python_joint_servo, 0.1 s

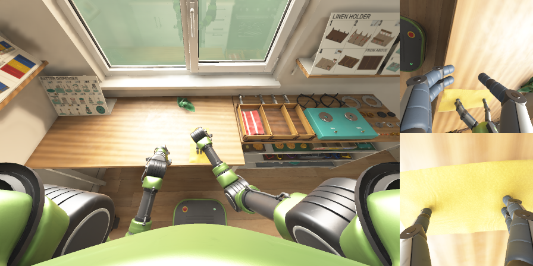R joints -30 11 83 -22 -60 -145, 544 3 796, 0 0 -100, -100 1 0, 126, tips 0 -75 145, 12 73 147, -12 73 147. L joints -9 -29 128 -22 -44 -147, 414 199 878, 33 -3 -94, 92 23 32, 44, tips 0 31 145, 12 -30 147, -12 -30 146. Torso joints 654. Base. Head 0 58. Camera 100 1 1645, 53 0 -85, 0 -100 0
right.servo_j([-0.518, 0.191, 1.445, -0.381, -1.044, -2.525])
right.gripper.move(0.126)
right.move_thumb(0.000, -0.075, 0.145)
right.move_index(0.012, 0.073, 0.147)
right.move_middle(-0.012, 0.073, 0.147)
left.servo_j([-0.162, -0.502, 2.232, -0.386, -0.761, -2.570])
left.gripper.move(0.044)
left.move_thumb(0.000, 0.031, 0.145)
left.move_index(0.012, -0.030, 0.147)
left.move_middle(-0.012, -0.030, 0.146)
torso.move(0.654)
base.move(0.000, 0.000, 0.000)
head.move(-0.001, 1.013)

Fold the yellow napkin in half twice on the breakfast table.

right.servo_j([-0.533, 0.152, 1.487, -0.379, -1.056, -2.521])
right.move_thumb(0.000, -0.073, 0.147)
right.move_index(0.012, 0.072, 0.147)
left.servo_j([-0.163, -0.502, 2.233, -0.386, -0.762, -2.570])
left.move_thumb(0.000, 0.032, 0.145)
left.move_index(0.012, -0.031, 0.147)
